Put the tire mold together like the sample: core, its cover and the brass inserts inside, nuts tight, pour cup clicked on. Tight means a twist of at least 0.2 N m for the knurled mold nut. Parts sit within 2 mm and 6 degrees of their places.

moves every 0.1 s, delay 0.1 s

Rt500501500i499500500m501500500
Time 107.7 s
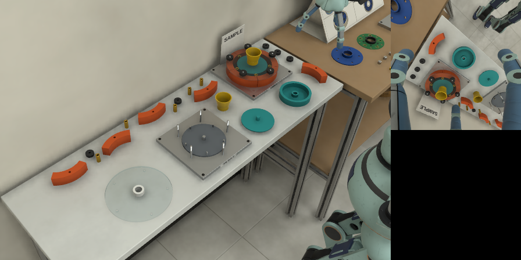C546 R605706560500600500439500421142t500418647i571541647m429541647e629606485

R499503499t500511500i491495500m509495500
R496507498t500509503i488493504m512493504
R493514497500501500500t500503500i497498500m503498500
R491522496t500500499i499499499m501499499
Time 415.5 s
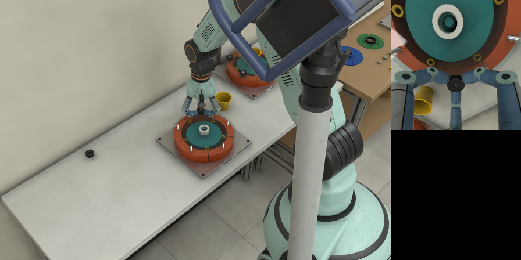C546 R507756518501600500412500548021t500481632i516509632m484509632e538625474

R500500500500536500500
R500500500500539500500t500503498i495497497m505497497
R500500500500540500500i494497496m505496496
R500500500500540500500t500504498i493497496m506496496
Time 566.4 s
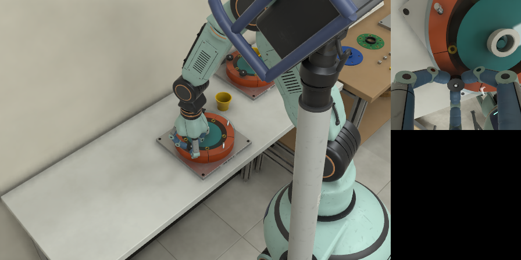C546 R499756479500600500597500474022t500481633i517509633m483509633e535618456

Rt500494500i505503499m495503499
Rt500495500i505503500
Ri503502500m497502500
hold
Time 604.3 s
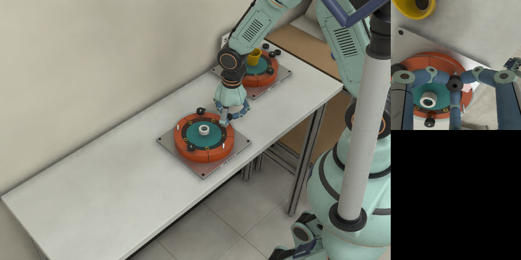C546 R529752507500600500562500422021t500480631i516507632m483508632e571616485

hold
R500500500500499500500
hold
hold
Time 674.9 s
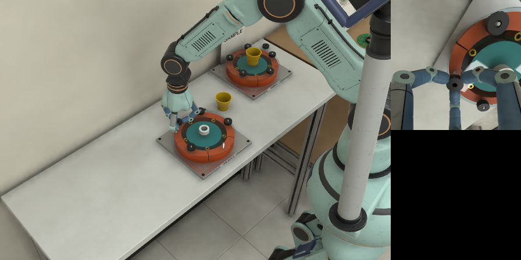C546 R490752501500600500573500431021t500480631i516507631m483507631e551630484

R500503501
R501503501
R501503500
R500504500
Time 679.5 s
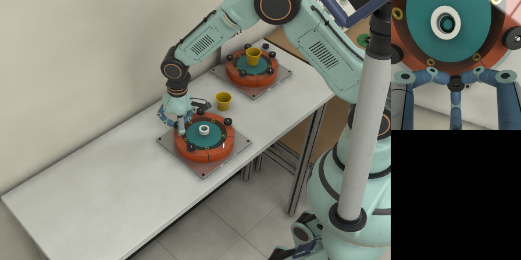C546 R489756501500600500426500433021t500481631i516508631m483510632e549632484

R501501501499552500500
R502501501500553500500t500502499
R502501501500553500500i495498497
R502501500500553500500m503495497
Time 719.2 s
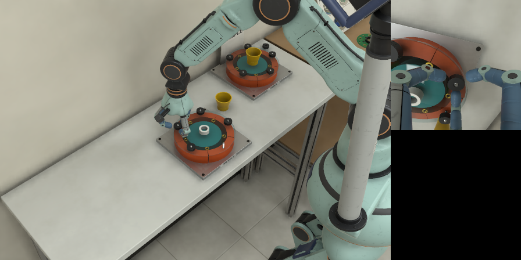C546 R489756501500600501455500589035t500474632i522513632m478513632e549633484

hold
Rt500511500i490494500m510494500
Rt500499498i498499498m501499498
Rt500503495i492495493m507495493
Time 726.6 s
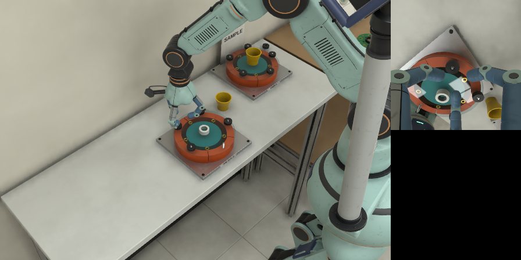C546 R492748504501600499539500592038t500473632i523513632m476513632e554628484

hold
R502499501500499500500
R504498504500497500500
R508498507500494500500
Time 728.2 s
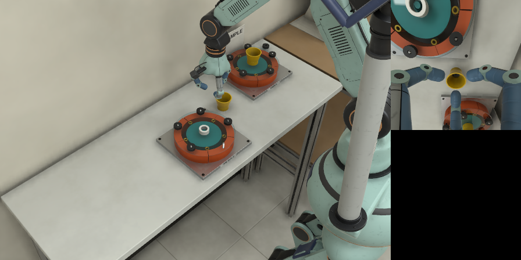C546 R518741530499600500468500595038t500473632i523513632m476513632e569619492

R521499520501481499500
R521499521501481500500
R521497522500482500500
R521497523500482500500
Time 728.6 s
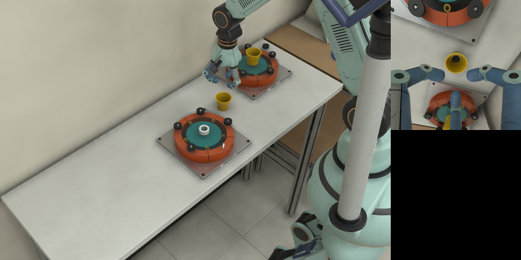C546 R527740539499600500443500582038t500473632i523513632m476513632e573619495

R521498523500481499500
R522498523501481499500
R522498523501481500500
R522498523500481500500
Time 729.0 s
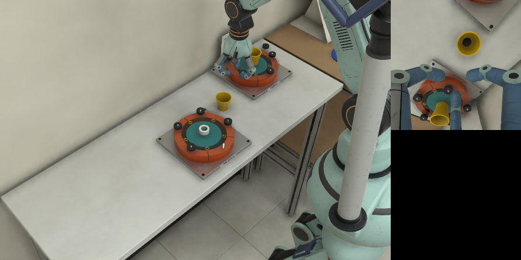C546 R537739549500600500422500563038t500473632i523513632m476513632e577618499

R522499523500481500500
R522498523501481500500
R521497521501482499500
R521497521500482499500
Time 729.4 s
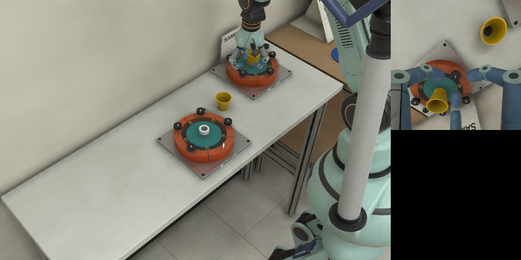C546 R546738559499600500408499538038t500473632i523513632m476513632e581619502

R521498521500481499500
R521499523500481500500
R521499523500482500500
R520500524501481500500
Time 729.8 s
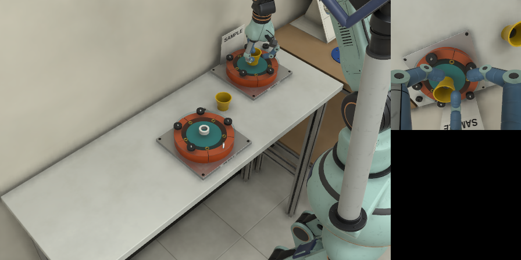C546 R556738569500600499401500511038t500473632i523514632m476513632e584620507

R517502524501481500500
R515502525501482500500
R514502526501482500500
R513503527501481500500
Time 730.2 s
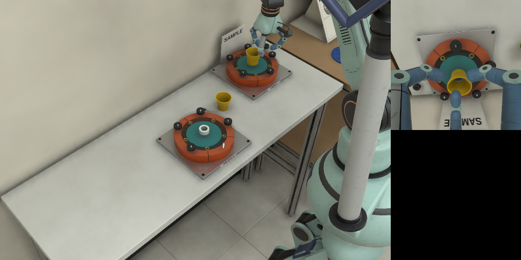C546 R563738579499600500402499483038t500473632i523514632m476513632e587623513

R512504528502481500500
R511503529502482500500
R510503529502482500500
R509505529502481500500
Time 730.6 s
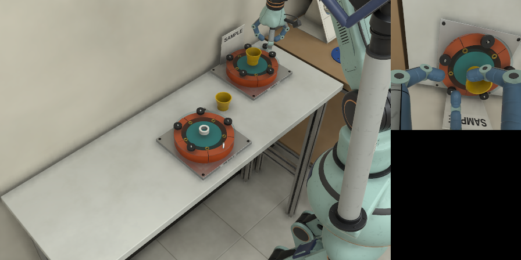C546 R568739592499600501410500456038t500473632i523514632m476513632e588628520

R509506529501481501500
R508508530501483501500
R508510531502484500500
R506515531502485500500
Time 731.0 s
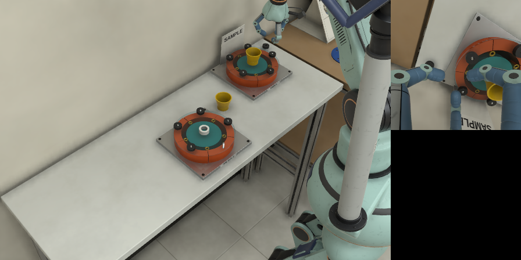C546 R572742605497600502426499433038t500473632i523514632m476513632e590636528

R504519531502486500500
R500523528501488500500
R497525525501490500500
R496524520501493500500
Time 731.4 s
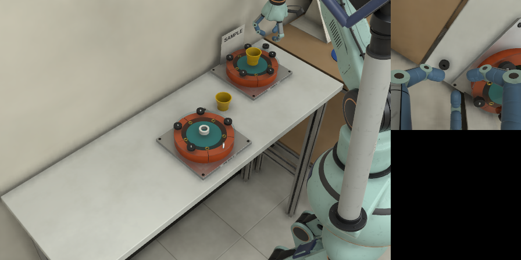C546 R573751617497600502441500419038t500473632i523514632m476513632e591649538

R497521516502495501500
R498517511501497501500
R499513508501498500500
R499509505
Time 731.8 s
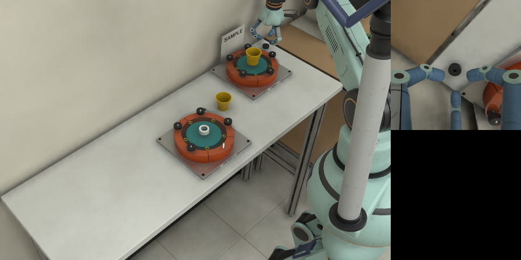C546 R572760624496600503447501415038t500473632i523514632m476513632e590661544

R499506502
R499503501
R500502501
hold
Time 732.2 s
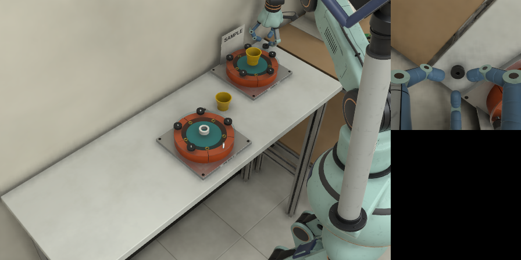C546 R572762625497600504447501415038t500473632i523514632m476513632e590663545

R500501500
hold
hold
R501501499
R501502499
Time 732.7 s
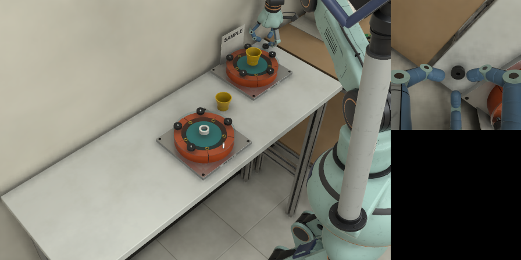C546 R572762625497600504447501415038t500473632i523514632m476513632e590664545

R501504499
R500506499
R501507499
R501507499
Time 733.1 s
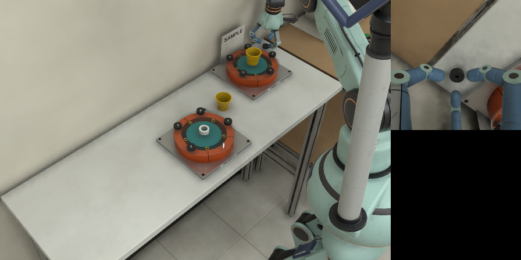C546 R572764624496600504447502415038t500473632i523514632m476513632e590664545

R501507499
R501507499
R500506500
R499505500
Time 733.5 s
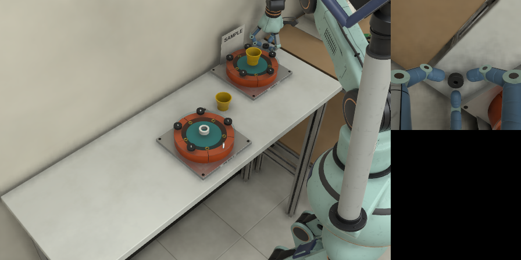C546 R573767624497600504447501415038t500473632i523514632m476513632e590665545

R499504499
R500503499
hold
hold
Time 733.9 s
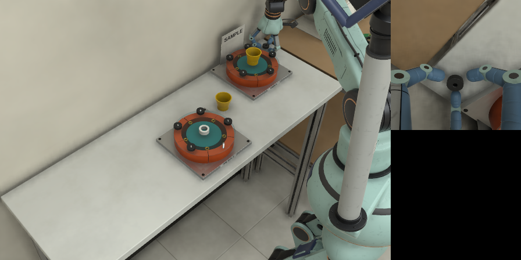C546 R572769624497600504447501415038t500473632i523514632m476513632e590666546

hold
Rt500513500i490494500m510494500
hold
Rt500512500i490494500m511494500
Rt500498499i499500498m501499498
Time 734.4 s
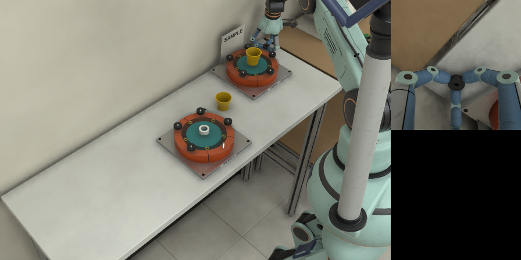C546 R572769624496600504447502415022t500482633i517510633m483510633e590666546

Rt500499497i497498496m504498495
Rt500501496i495497495m506497494
Rm505498497
Rt500504499i494498498m505497498
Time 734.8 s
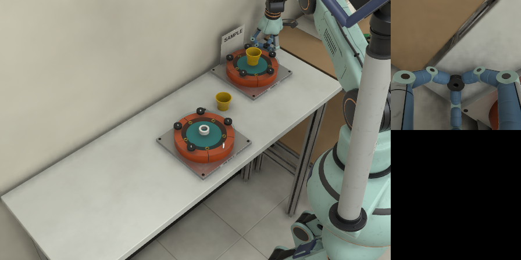C546 R572769624496600504447501415021t500481631i517509631m484509631e590666546

hold
hold
Ri494497497m506497497
hold
hold
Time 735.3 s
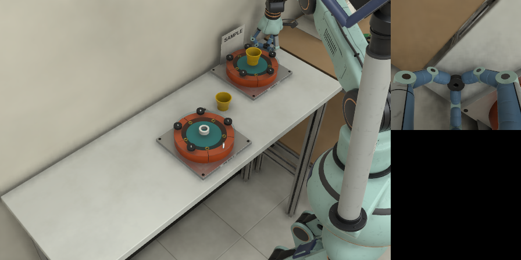C546 R572769624496600504447501415021t500482632i516509632m484509632e590666546

Rt500504498
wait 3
R499499500
R500495500
R501491498
R502486495
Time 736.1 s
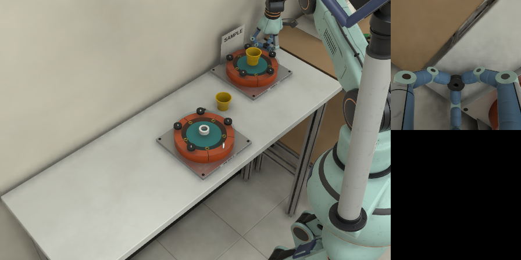C546 R572768624496600504447501415021t500482632i516509632m484509632e590666546

R503480493
R505476489
R506473484499499500500
R506471478499497500500
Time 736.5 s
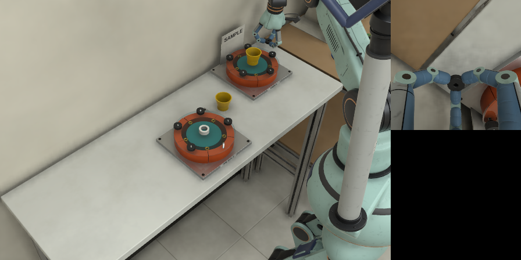C546 R574760621496600504447502415021t500482632i516509632m484509632e591657542

R505473473500496500500
R505475468500495500500i495496496m506496497
R504478464499494500500
R503482461499493499500
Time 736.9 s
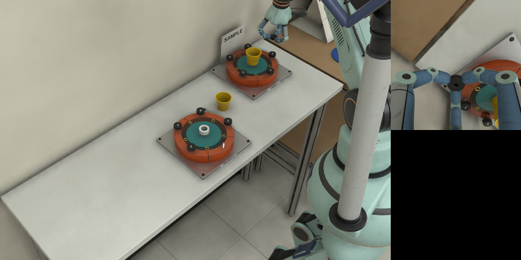C546 R576748609496600504452502412021t500482632i516509632m484509632e592641533

R502486460499492499500
R497489459499491500500
R493492458499490500500
R489495457499489500500
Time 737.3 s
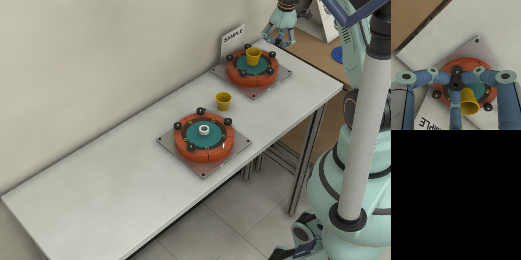C546 R576742592496600504462502407020t500482632i516508631m484509632e593628521

R487497457499488500500
R486498459499488500500
R486499460499487500500
R485500460499487500500
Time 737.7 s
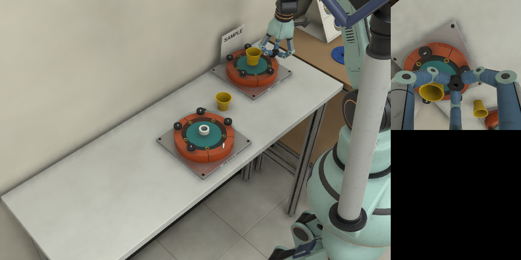C546 R571740573495600503479502402020t500482632i516508631m484509632e591619509

R484500459500487500500
R483500459500487500500
R481501459499486500500
R480501460499486500500
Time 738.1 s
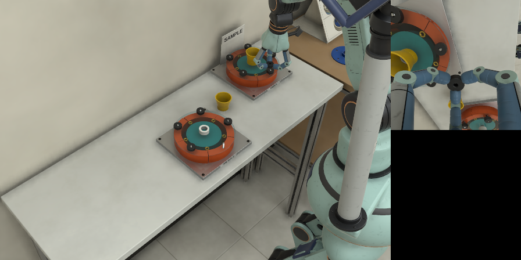C546 R564740556495600502499502400020t500482632i516508631m484509632e590614499

R480501460499486500500
R479502461499486500500
R479503462499485500500
R479504463499485501500
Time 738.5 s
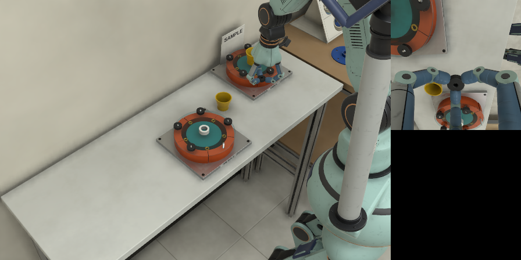C546 R555741538495600501520502402020t500482632i516508631m484509632e588611491

R480503463499485501500
R481503462499485500500
R482504461500485500500
R481502460500485501500
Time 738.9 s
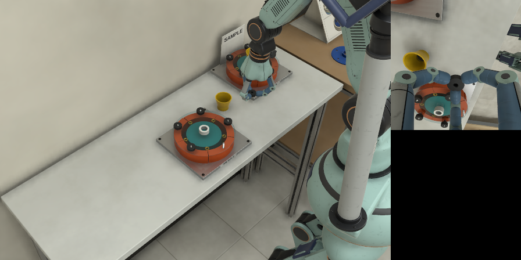C546 R546742522495600499542501409020t500482632i516508631m484509632e585610485

R480500461499486501500
R479502461499486500500
R478505462499486500500
R477507464499487500500
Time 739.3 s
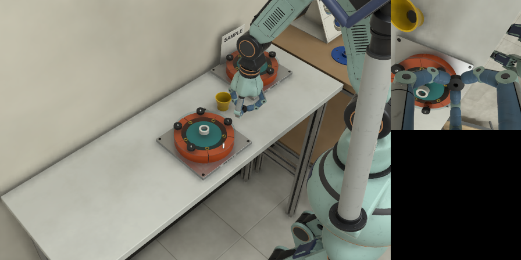C546 R538743505496600499560502420020t500482632i516508631m484509632e583609480

R478507466499488501500
R481508469499490501500
R484508473499492501500
R487508480499494500500i495498498m505495497
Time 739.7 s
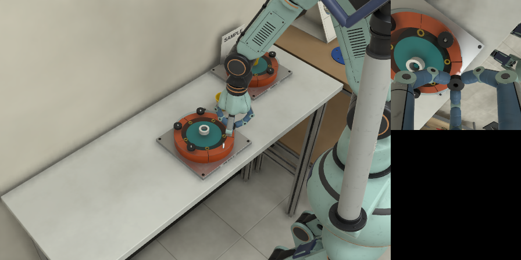C546 R528747490496600498574501433020t500482632i516508631m484509632e577611477

R490508486499495500500
R494508492
R498507496
R500505499500500501500
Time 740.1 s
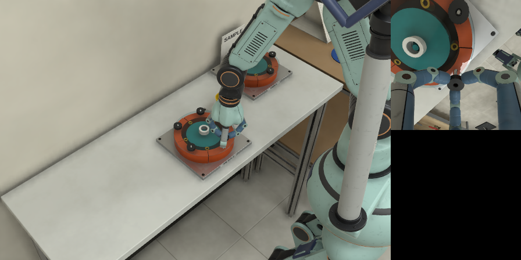C546 R524750483496600497579501438020t500482632i516509632m483508632e571613476

R500504500
hold
R500501500
Ri496496497m506496496
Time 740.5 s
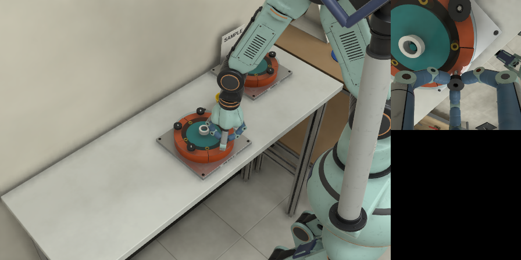C546 R524752483496600497579501438020t500482632i516509632m483508632e570614476

hold
hold
R499501499
hold
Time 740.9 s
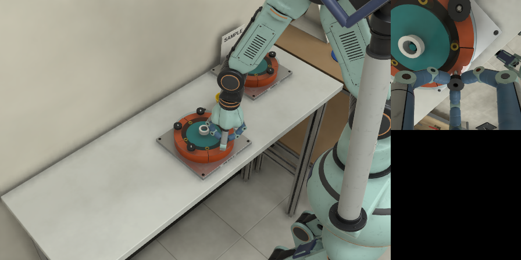C546 R524752483496600497579501438020t500482632i516508632m483508632e570614476

R499501499
hold
R500501500
R499501500
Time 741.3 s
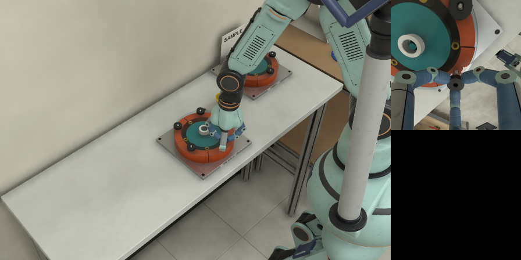C546 R524752482496600497579501438020t500482632i516508632m484508632e569615476

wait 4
R501500500
hold
R500501500
hold
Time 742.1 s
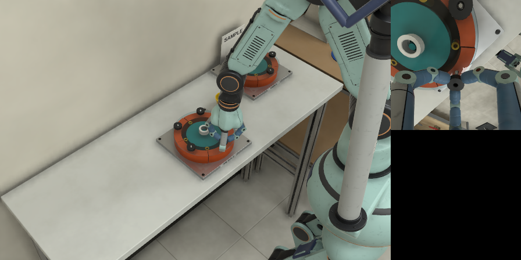C546 R524753482496600497579501438020t500482632i516508632m484508632e569615476

R500501500
R501502500
R501503500
R501503500
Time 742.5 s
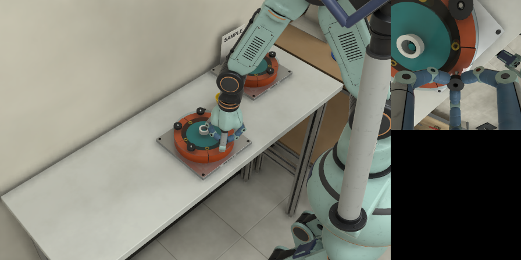C546 R524753482495600497579502438020t500482632i516508631m484508632e569615476

R500503500
R500503500
R500503500
R500503500
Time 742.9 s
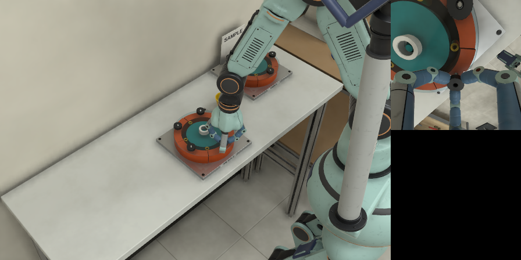C546 R524754482496600497579501438020t500482632i516508631m484508632e568616477

hold
R500501500
R500501499
R500501499
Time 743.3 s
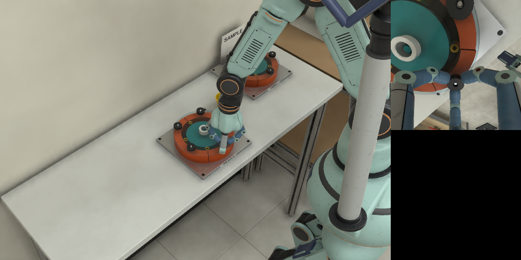C546 R524755482496600497579501438021t500481632i516508631m484508632e567616477

hold
R500501499
hold
R500500500
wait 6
Rt500505497i495498498m505497497
hold
hold
hold
hold
hold
R500500499500508500500
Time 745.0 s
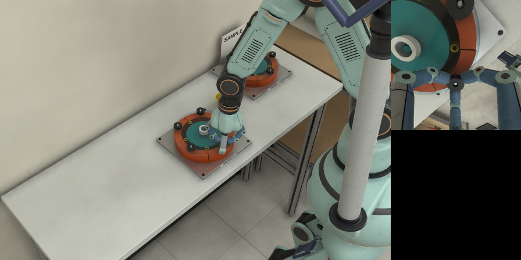C546 R524756482496600497579501438020t500482631i516508632m484508632e567616477

R500501499500519500500
R500500500500533500500
R500500500500545500500
R500500499500551500500
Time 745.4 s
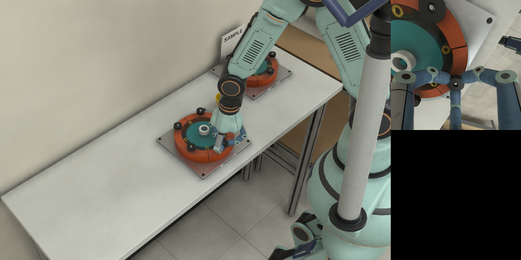C546 R524755482495600498551501414020t500482631i517508632m484508632e567616476

R500500499500553500500
R500500499500553500500
R500500499500554500500
R500501499500554500500
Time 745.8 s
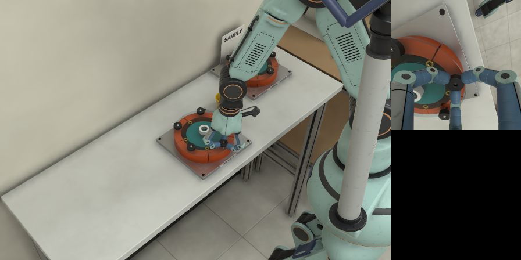C546 R524756482495600503475501403020t500481632i516508632m484508632e567616475

R500501499500553500500
R500500500500554500500
R500500500500554500500
R500500499500553500500
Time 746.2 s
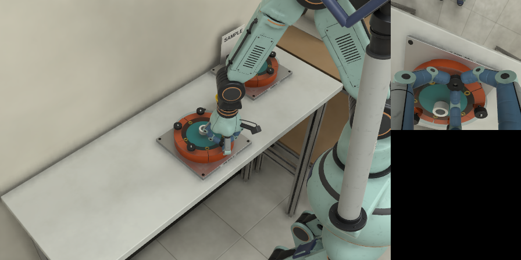C546 R524756482498600505413501451020t500481631i516508632m484508632e566616475

R500500499500553500500
R500501499500553500500
R500501499500553500500
R500500500500553500500
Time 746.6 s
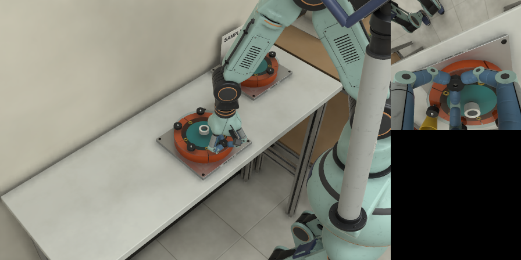C546 R524756482503600505404501528021t500482631i516508632m483509632e564617475

R500500500500554500500
R500501500500553500500
R500501500500554500500
R500501500500554500500
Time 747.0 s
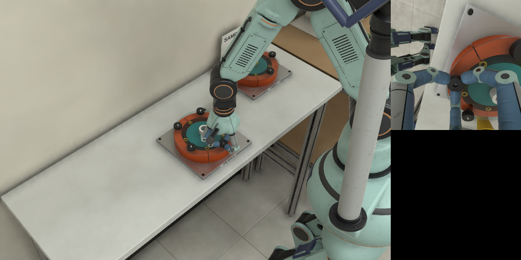C546 R524756482505600501453501588020t500482631i516508632m483509632e564618475

R500501500500553500500
R500500500500552500500
R500500500500553500500
R500500500500553500500
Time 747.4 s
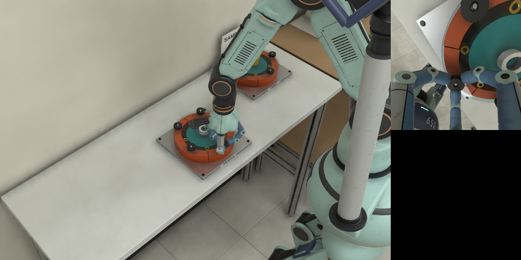C546 R524756482505600497531501595020t500482631i516508632m484509632e564618477

R500500500500553500500
R500501500500553500500t500504498m505495497
R500501500500553500500
R501501500500546500500
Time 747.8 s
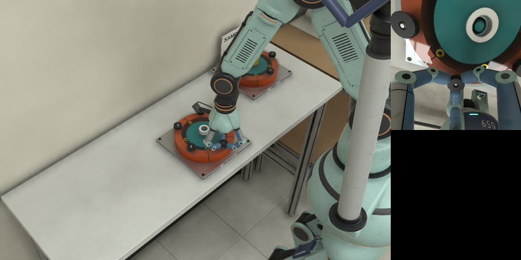C546 R524756482501600495589501545020t500482631i516508632m484509632e565618477

R500501500500534500500
R500500499500520500500
hold
hold
